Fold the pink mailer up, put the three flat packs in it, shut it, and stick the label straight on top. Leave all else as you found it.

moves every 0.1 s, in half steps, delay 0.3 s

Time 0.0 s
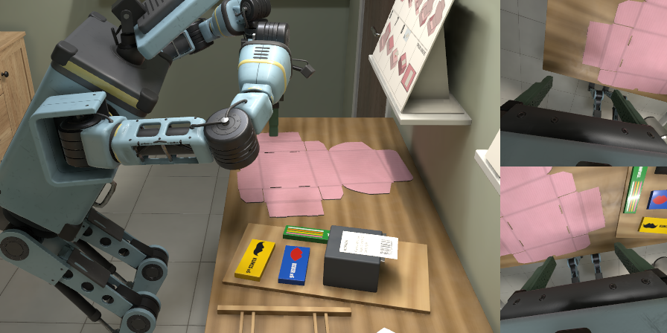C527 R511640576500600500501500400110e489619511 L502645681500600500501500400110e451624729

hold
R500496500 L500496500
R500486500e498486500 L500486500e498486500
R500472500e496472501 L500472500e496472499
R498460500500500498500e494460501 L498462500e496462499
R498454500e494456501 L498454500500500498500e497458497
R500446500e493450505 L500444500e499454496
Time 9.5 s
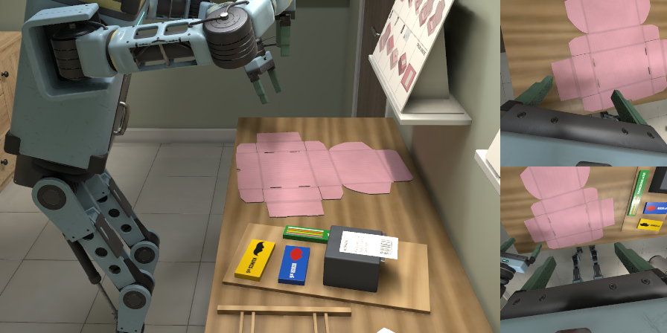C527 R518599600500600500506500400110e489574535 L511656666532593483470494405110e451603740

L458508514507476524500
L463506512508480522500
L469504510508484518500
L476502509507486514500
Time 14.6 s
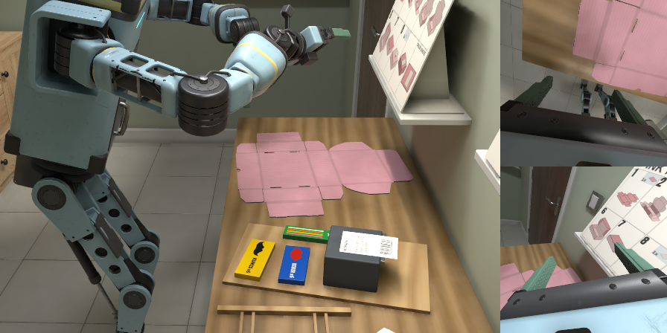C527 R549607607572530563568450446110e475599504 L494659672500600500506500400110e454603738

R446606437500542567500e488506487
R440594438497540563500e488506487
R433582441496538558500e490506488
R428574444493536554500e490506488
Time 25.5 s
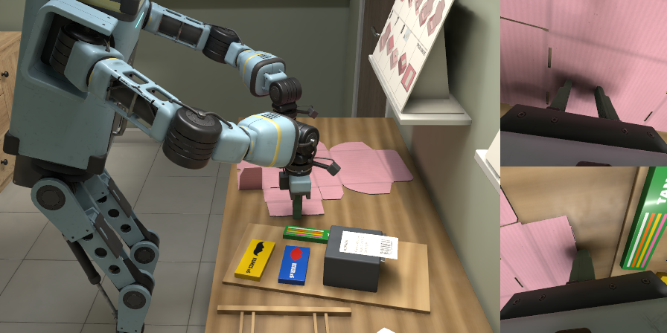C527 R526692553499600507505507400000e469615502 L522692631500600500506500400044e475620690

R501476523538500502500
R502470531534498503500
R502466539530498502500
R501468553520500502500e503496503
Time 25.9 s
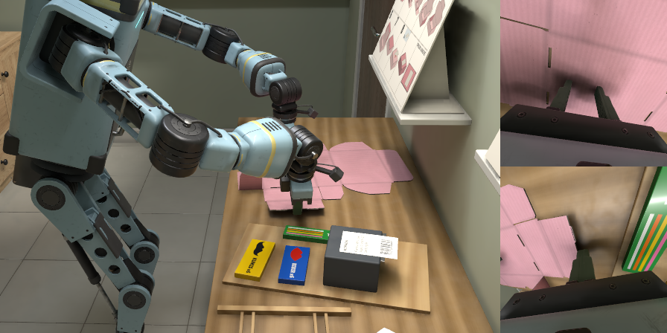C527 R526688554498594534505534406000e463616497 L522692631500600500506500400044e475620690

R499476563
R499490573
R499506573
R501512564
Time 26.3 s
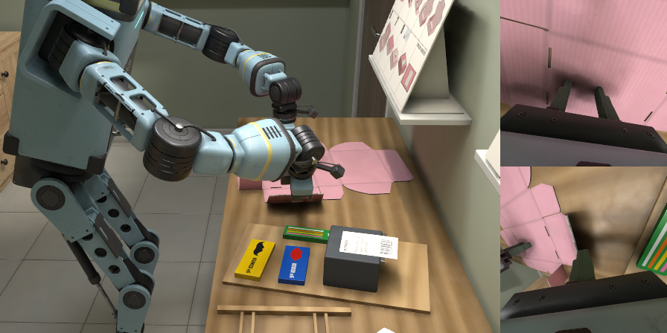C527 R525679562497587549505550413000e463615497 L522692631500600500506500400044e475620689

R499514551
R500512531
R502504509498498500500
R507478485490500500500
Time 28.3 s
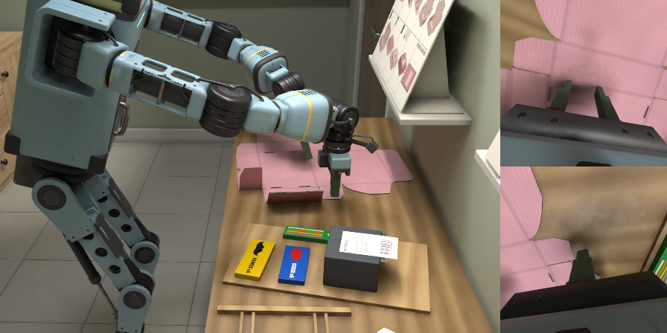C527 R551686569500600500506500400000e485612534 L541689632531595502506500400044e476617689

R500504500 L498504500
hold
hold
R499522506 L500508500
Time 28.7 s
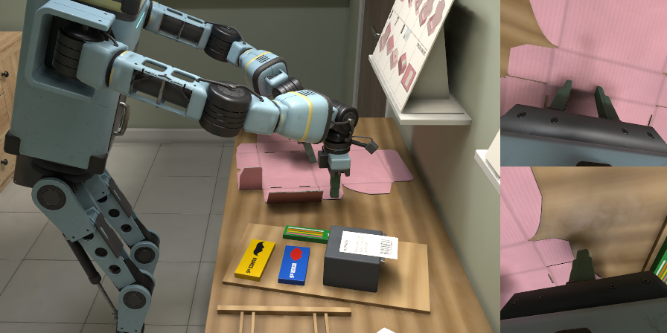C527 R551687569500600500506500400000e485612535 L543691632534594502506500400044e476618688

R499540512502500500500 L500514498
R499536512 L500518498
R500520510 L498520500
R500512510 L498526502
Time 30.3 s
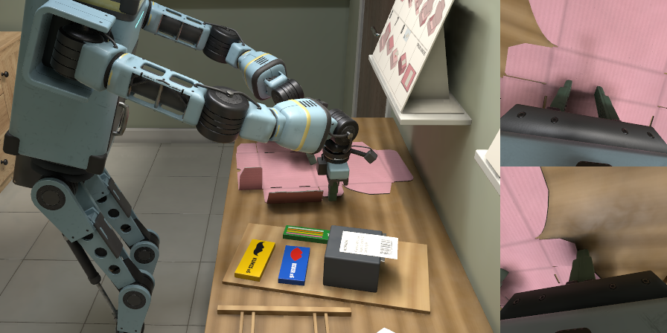C527 R550690574499598521505521402000e483616532 L543692632535594502506500400044e476619688

R501472533530500502500
R501474543518498502500
R499478551
R499484561502500500500
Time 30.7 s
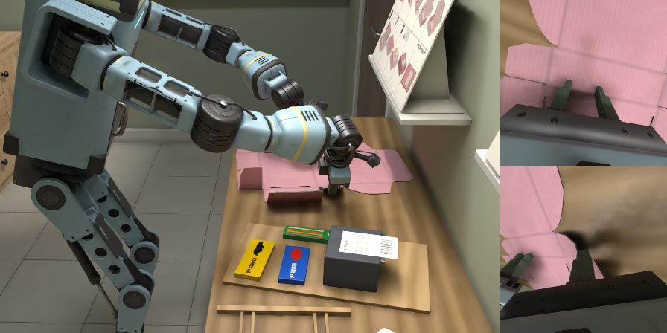C527 R550685576497589545505545411000e480618527 L543692632535594502506500400044e476619688

R501492562
R502494558
R502504558e509496533
R501520553
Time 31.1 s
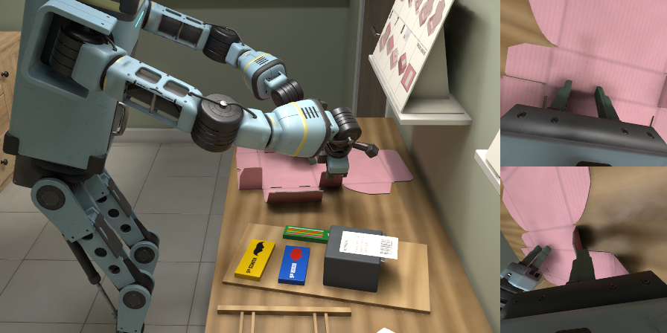C527 R549680587497587550505550413000e482618531 L543692632535594502506500400044e476619688

R502532549
R500544537
R501544525
R503538515
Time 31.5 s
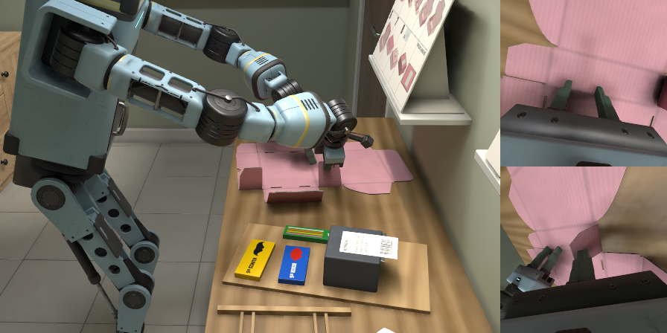C527 R548682599497587550505550414000e483619540 L543692632535594502506500400044e476619688

R503528507
R503516503
R504504499500500498500 L500528502502500502484
R509480488499504494500 L498504502
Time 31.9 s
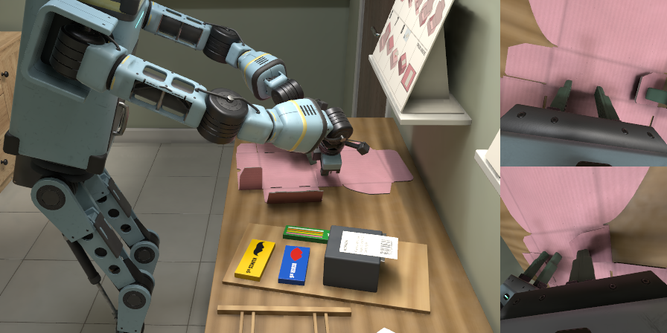C527 R548690605497587550505550414000e483621547 L543692632535594502506500400044e476619688

R513454476499508487514 L499480506501500504471
R509440469494510480508 L504462529500500510500
R498444471486508479516e494468425 L505456552498500520494e505466532
R491458476482508480500e496464442 L506474575498500528500e504470529
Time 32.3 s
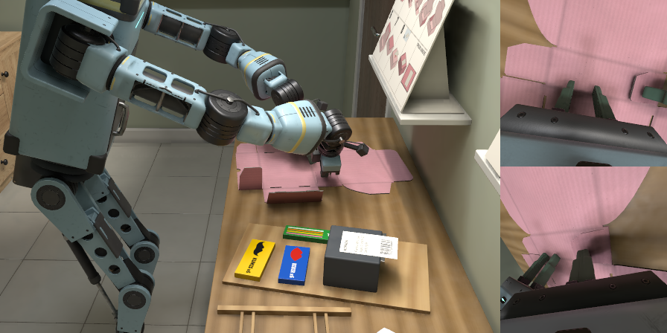C527 R549687603501587550505550413000e482621538 L542691632534594503506501400021e476618689

R492468482478508481510 L510486586498500530493
R489480494475506484500 L509494590497500532500
R486488509472504486510 L508496588498500530500
R483498531470504487500 L503508582500500520500
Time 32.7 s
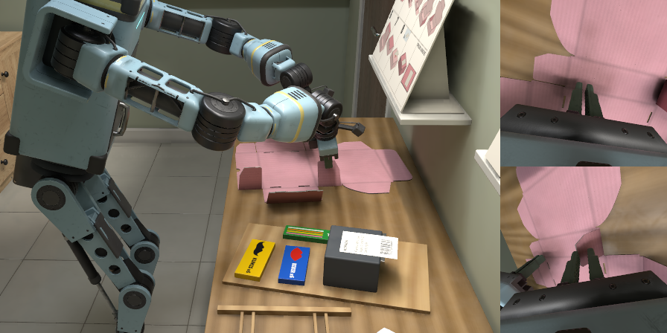C527 R549675597519590539506539408023e481614524 L544683645519598502506500400000e477612695

R484508546467502491508 L500520576500500510500
R486518548469500493500 L497524561
R488528538471502492500 L497520540
R491554525483502494500 L498514520
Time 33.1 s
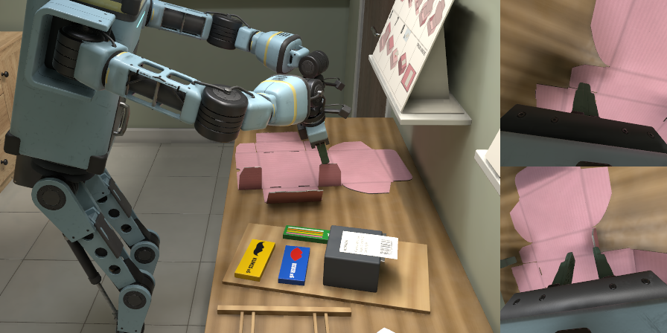C527 R546673601530594518506517402042e485610532 L545683664501600500506500400000e476612697

R495574513 L500506508
R497568503e491528521
R498548500 L500502500
R498526502
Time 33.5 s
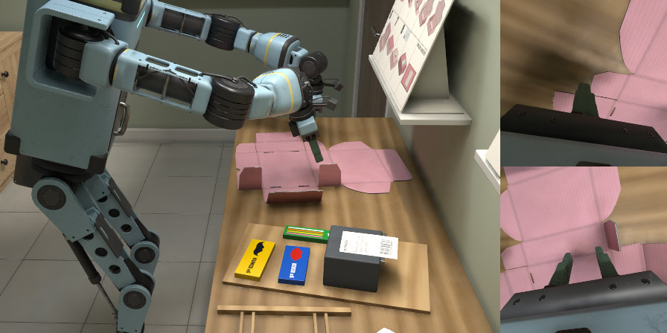C527 R544682608534594502505500400044e485614544 L545687672500600500506500400000e475613700

R498514500
hold
hold
R500502500
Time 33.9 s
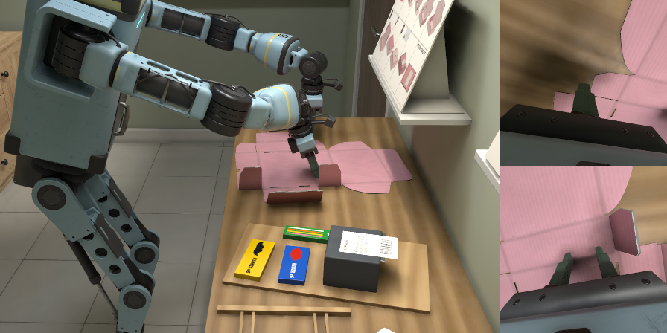C527 R543690609534594502506500400044e484617545 L545687672500600500506500400000e475613700

hold
R500502502
R499502504500498500500 L495502503
R496502507 L492506507
R497506505 L496524501
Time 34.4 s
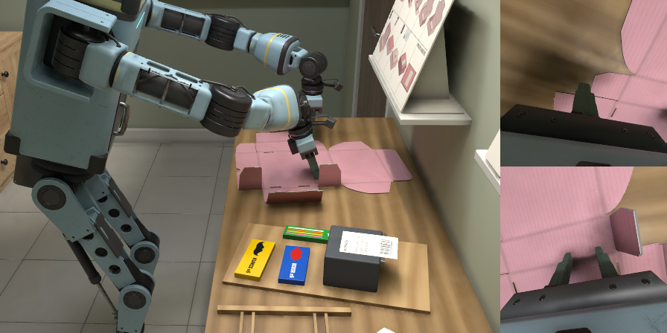C527 R544691608534594502506501400044e484617545 L545687672500600500506500400000e475613700

R500512502 L498538491
R500516498 L499534487
R500522500 L502520490
R498526500 L502512490
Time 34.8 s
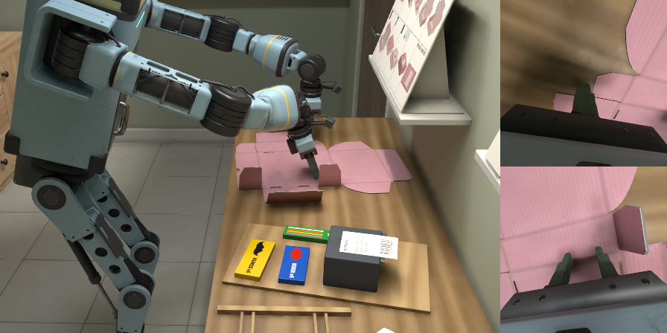C527 R543691610534594503506500400044e484618546 L544691672500600500506500400000e475615699

R498530500 L503506486
L502506480
L504506480
L503500484
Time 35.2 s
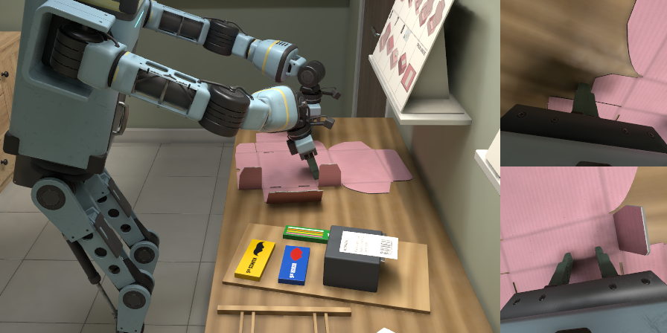C527 R543692610535594502506500400044e484618547 L544693670500600500506500400000e475616696

R498530500499498504500 L505496487496500499500
L505490487484500499500e497494522
L505486485467500499500e490498537
L505482485462502498500e485504540
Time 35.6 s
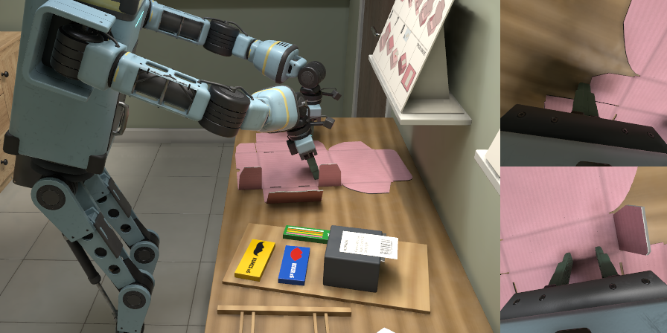C527 R543692610535594502506500400044e484618547 L544693669500600501507501400000e475616696

L505482485460502497500
L505478478460500497500
L505478477462500498500
L504474470464502496500
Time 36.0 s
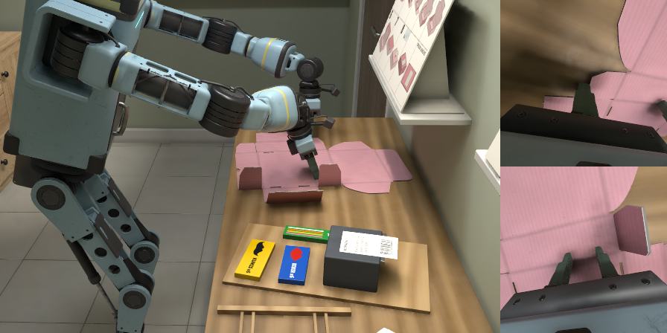C527 R543692610535594502507500400044e484618547 L544690669501597476506476403000e472617704

L506472464470502498500
L506474454482500500500
L505478446492500500500
L505486438
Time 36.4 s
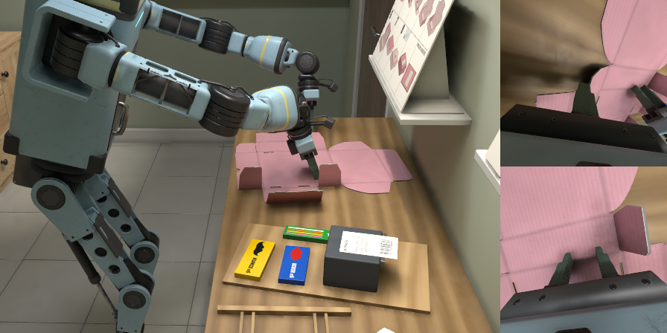C527 R543692610535594502507500400044e484618547 L544684666503588453506453412000e469619708

L508492436
L509494440
L506506442
L505520446e512502462
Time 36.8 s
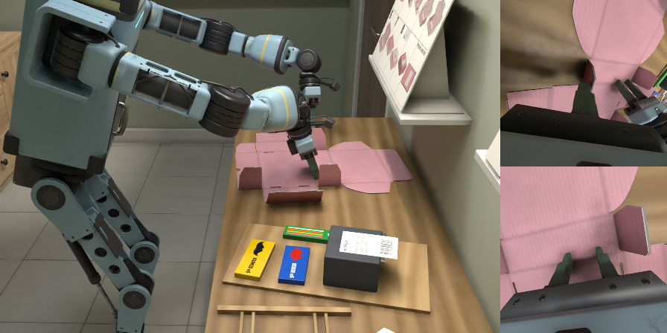C527 R543692610535594502507500400044e484618547 L545680653503587451505450413000e471619705

R498530498 L507532450e511504459
L506540462e507510457
L506544473
L505536485
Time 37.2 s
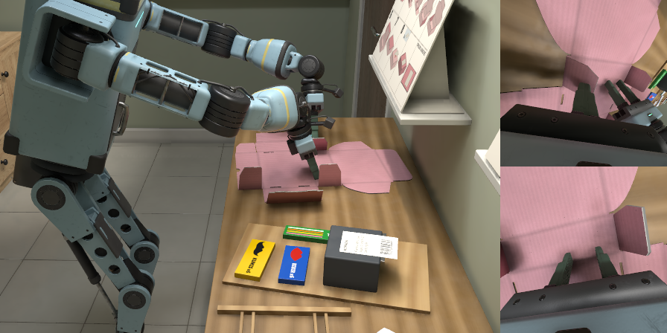C527 R543692610535594502507500400044e484618547 L545683642503587450505450413000e474619696

L503528495
hold
L503506503
L503480517
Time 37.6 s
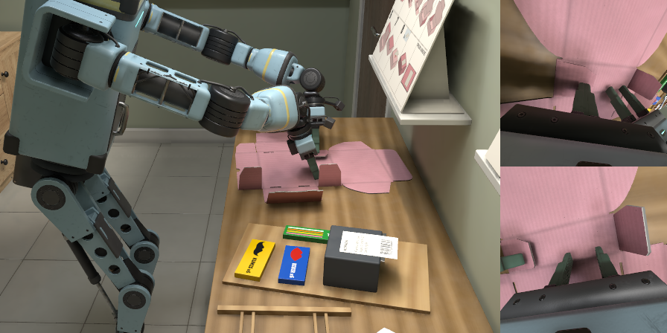C527 R543692610535594502507500400044e484618547 L546690638503587450505450414000e474622689

L501448533502500500500
L501424553506500499500
R498526498 L496424569514500501500
R494500499499500504500 L482448584522500503500
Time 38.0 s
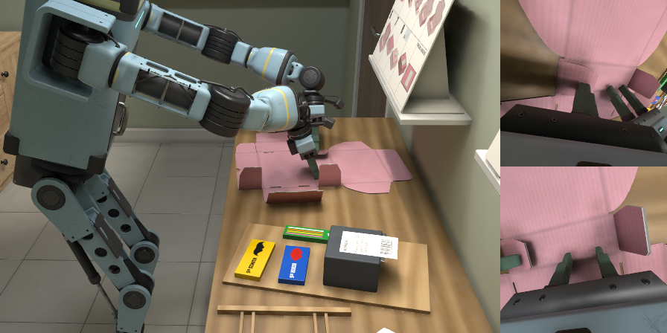C527 R543692610535594502507500400044e484618547 L545684641503587451505451413000e473620695

R486474497498500508500 L465476597530500504500e482466576
R465470499500498518500 L450494600530500504500e471472578
R439484497500498529500 L440506598528500502500e464482574
R425502496496500536500 L431520592526502502500e457490568
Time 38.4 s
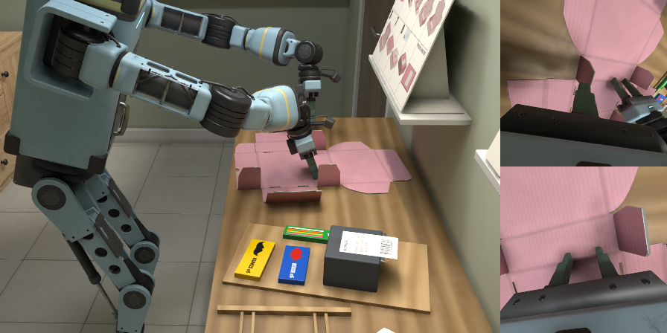C527 R542690609532595502506500400044e485617546 L541673659503594465506465406000e471613712

R429506497496500536500 L430526587526502503500
R445516498498500528500 L435536582524500503500
R462530496498500518500 L440548571524500503500
R480522498500500510500 L459550547518500502500
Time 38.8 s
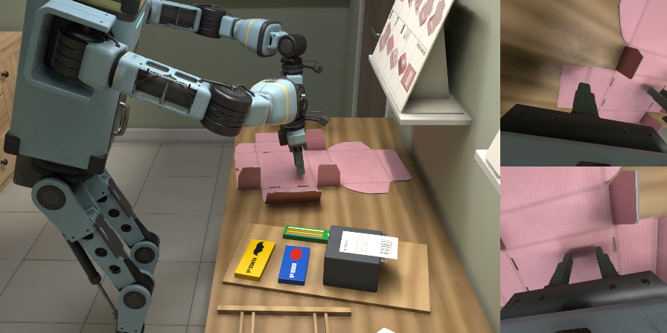C527 R528687609509600501507500400044e484616544 L527675680502599485506485401000e461610728

L479550522512500503500
R498504500 L492534507
L498514502502500500500
hold
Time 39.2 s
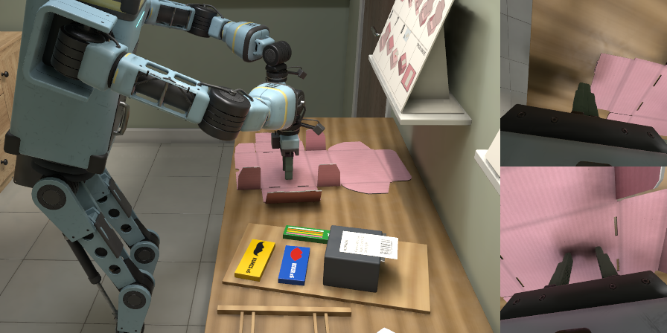C527 R523691608500600500507500400044e483618544 L518685691500600499506499400000e455612733

R500502500 L498504500
hold
hold
R496508499e502498498 L499522494
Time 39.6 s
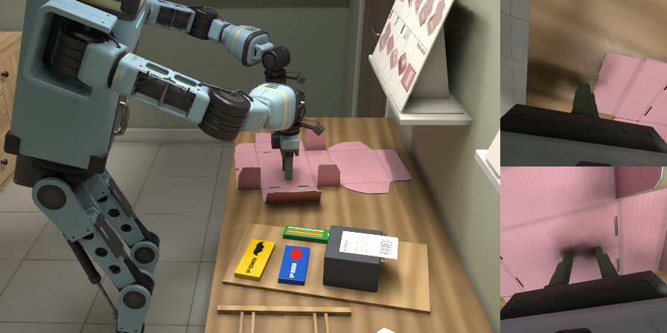C527 R523691608500600500507500400044e483619544 L517687691500600500506500400000e455613732

R494514499500502500500 L497538487
R497516497 L497536487
R498522498 L502518490500500500500
R498528498 L500510490
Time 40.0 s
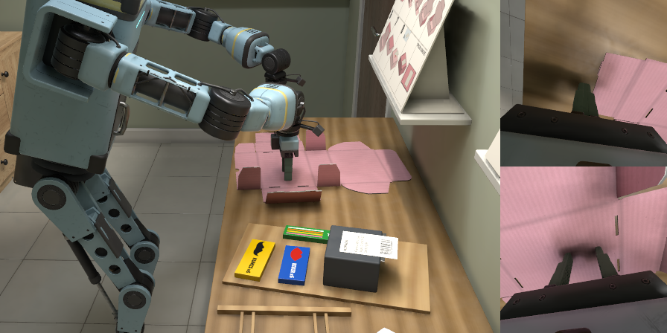C527 R522692608500600500507500400044e484618544 L517691689500600500506500400000e456615731

R498532498 L501506486
L502506482
L504504482
L503498484e507494497
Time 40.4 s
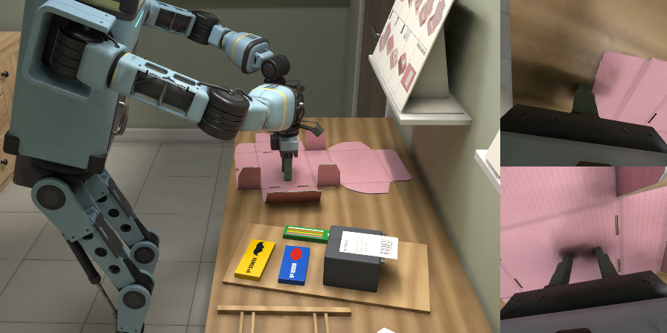C527 R522692608500600500506500400044e483618544 L517693688500600501507500400000e457616729

L502494490496500501500
L502488490482502500500
L503486488467502499500
R498532498 L503484488462500498500
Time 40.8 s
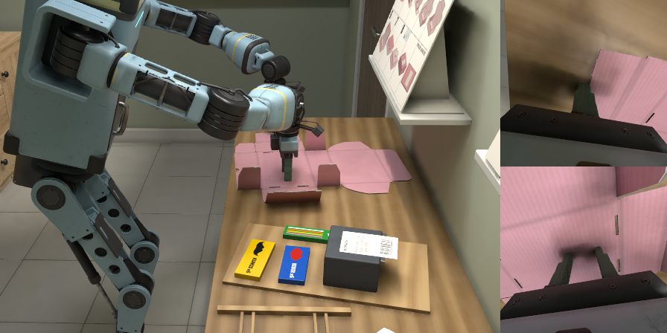C527 R522692608500600500506500400044e484618544 L517693686500600500507500400000e457615729

L503482486462500498500
L504478482462502498500
L503474476462502498500
L505468468465500499500
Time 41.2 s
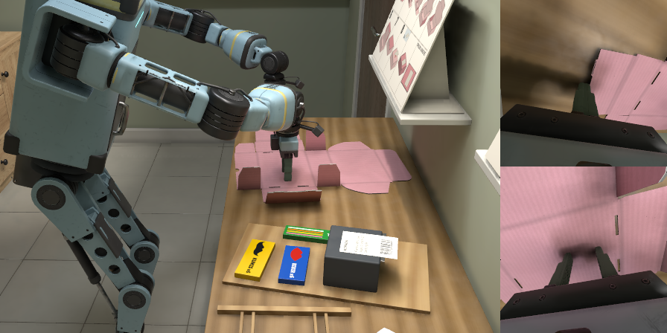C527 R522692608500600500506500400044e484619544 L517689686502597476507476403000e451616735

L505466458469500500500
L505470446
L506476436492502500500
L505490428e522500482
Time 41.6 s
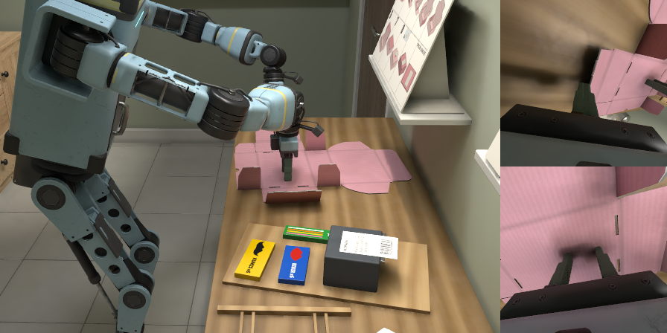C527 R522692608500600500506500400044e484619544 L517682681503588453506453412000e447617737

L505506429
L508512436500500500500
L509514451
L506512471
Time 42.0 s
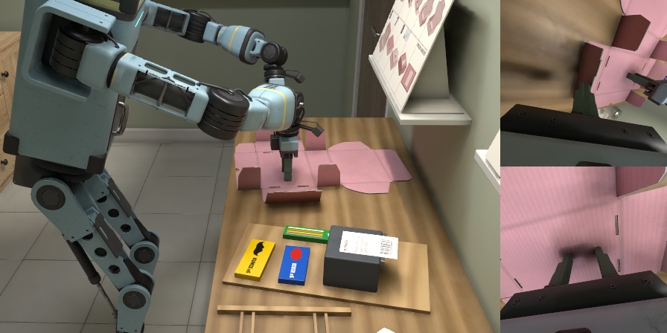C527 R522692608500600500506500400044e484619544 L518679668503587450505450414000e452617734

L504502493502500500500
L501478515508500500500
L496456530516500501500
L478452534524500501500
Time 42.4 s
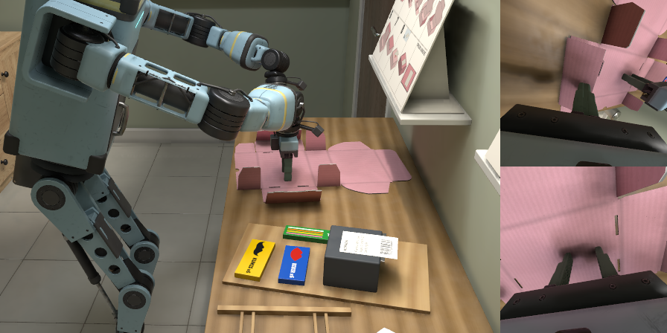C527 R522692608500600500506500400044e484619544 L518681661503587451506451413000e454619730

L456464532530500502500
L433482525528500504500
R497528497 L421498516526500503500
R495502497 L418512509528500504500e486488517
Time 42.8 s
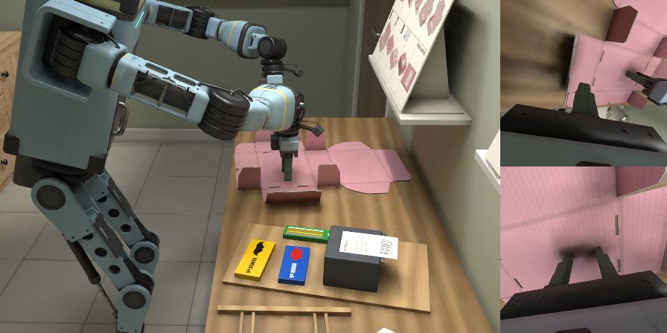C527 R522692608500600500506500400044e484619544 L512671667503594467506466406000e453611735

R484476497 L427522507528500502500e497494505
R454470496 L454544503528502502500
R421482495 L480566500526502503500
R405498494e488506461 L495566497516500503500
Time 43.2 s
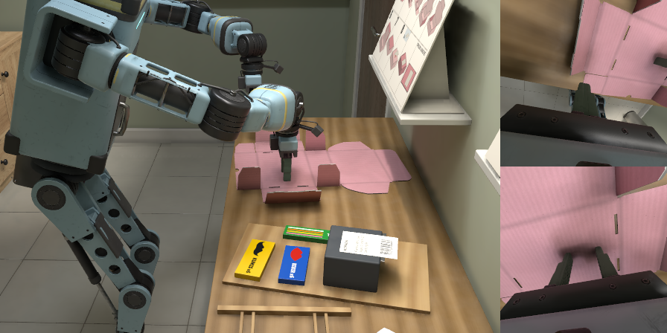C527 R521690608500600500506500400044e484618542 L495673670501599487507487401000e450609739

R411504493e489506467 L500548498506500499500
R435516496 L500528498502500500500
R460526497 L498514500
R482520500
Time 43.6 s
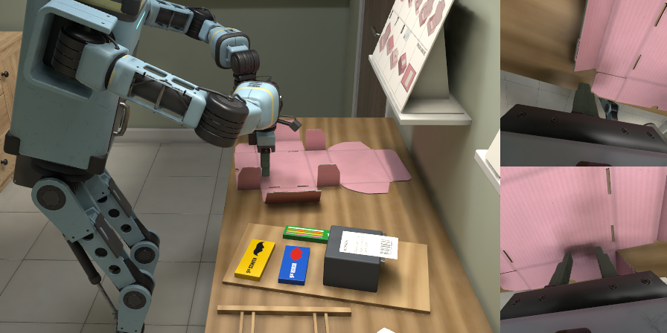C527 R503688606501600500506500400044e482618533 L493685670500600499506499400000e453614734

R492510500
R498504500
hold
hold
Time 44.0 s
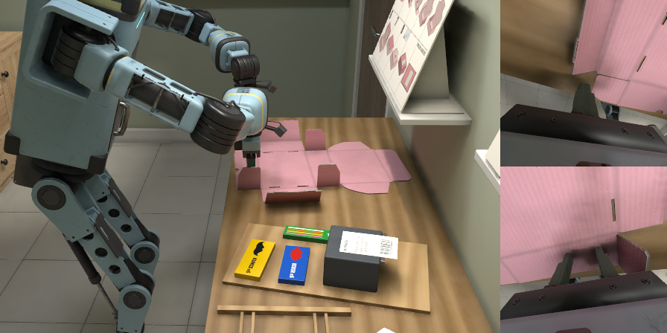C527 R497691606500600500506500400044e481621533 L493687670500600500506500400000e453615734

hold
R498508502 L499522494
R498514502 L500540490
R498518502 L500536490
R500520502 L502520492500500498500
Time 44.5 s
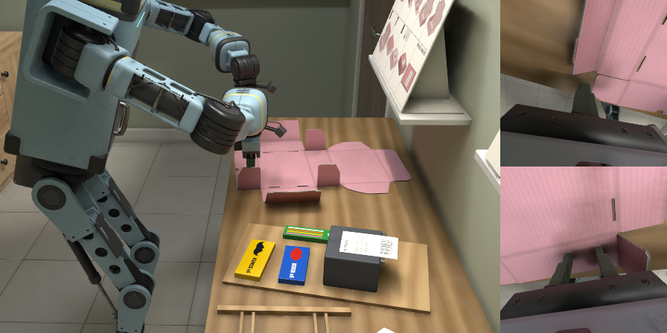C527 R497692606500600500506500400044e480621533 L493688669500600500506500400000e453616733

R498526502 L500512490
R498530500 L503504486
R498532500 L503504484
L503502486
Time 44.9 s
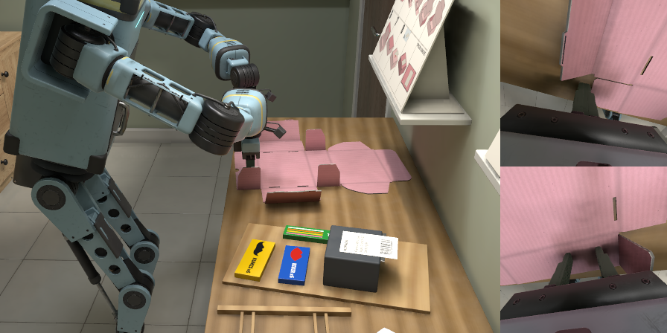C527 R497692606500600500506500400044e480622533 L493693667500600500506500400000e454618731

L503498488
L503494488496502501500
L503488488482502500500
L503484486467500499500
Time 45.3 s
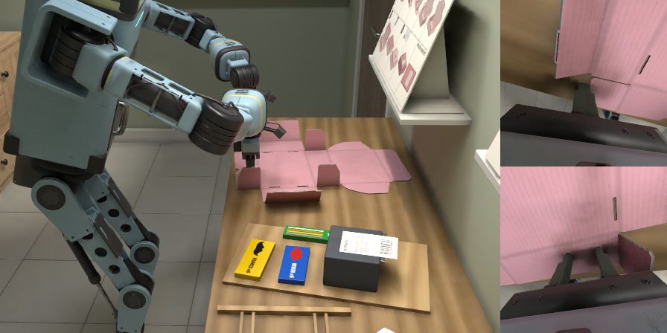C527 R497692606500600500506500400044e480622533 L493693666500600501507501400000e455619730

L503484486462500498500
L503482484460500497500
L504480482460502497500e464490533
L505476478460502497500e470490526
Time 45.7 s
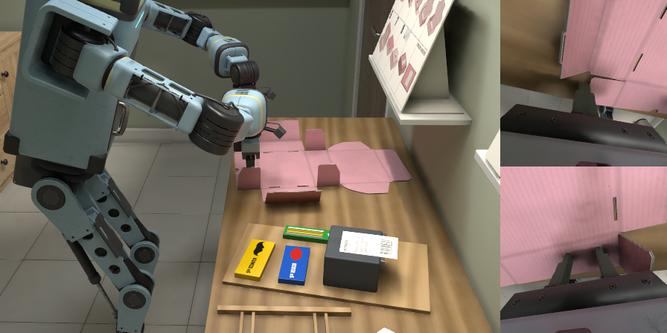C527 R497692606500600500506500400044e480622533 L493691666501599484506484402000e449618735

L504472472464500498500
L504470464470500498500
L505472456482500498500
L505478450492500500500
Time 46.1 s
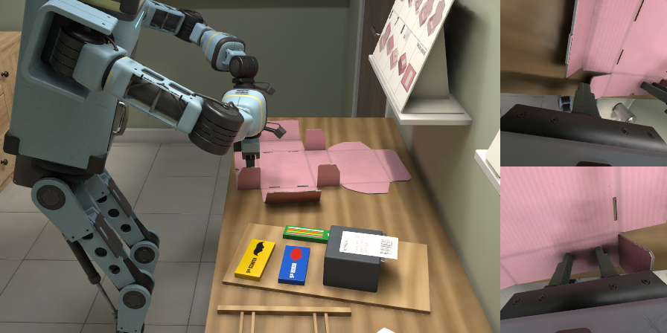C527 R497692606500600500506500400044e480622533 L493685664503591458506458410000e442616742

L504486442
L506488442
L508494442
L508506444
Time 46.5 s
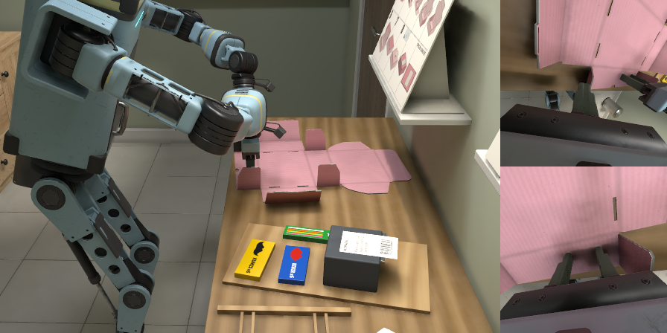C527 R497692606500600500506500400044e480622533 L493680654503587451506451413000e444617739

L507520448
L506532452e524520464
L506540462
L503542474
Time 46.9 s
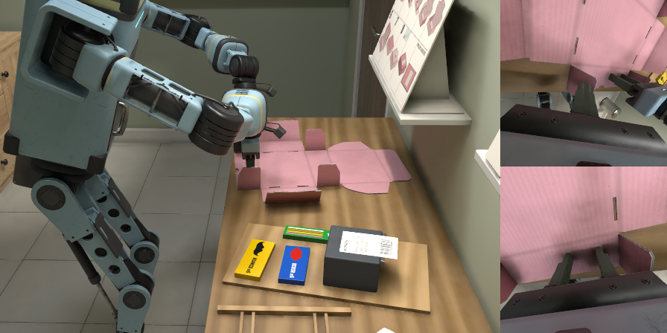C527 R497692606500600500506500400044e480622533 L494681641503587451506450413000e450622732

L503536486
L503526495
L502514498
L502504502
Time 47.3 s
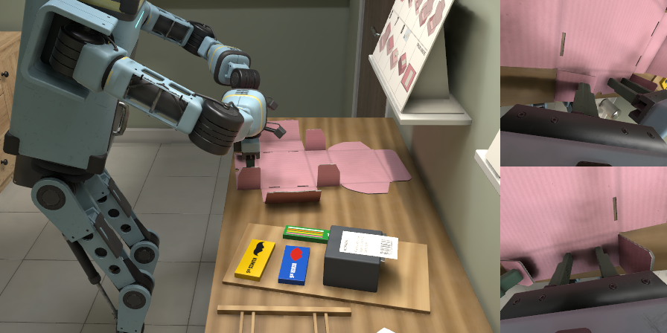C527 R497692606500600500506500400044e480622533 L495689635503587450506450413000e453626726

L501478515
L500450529500502500500
L502444531503510495500
R500526502500500502505 L503456525508520491500
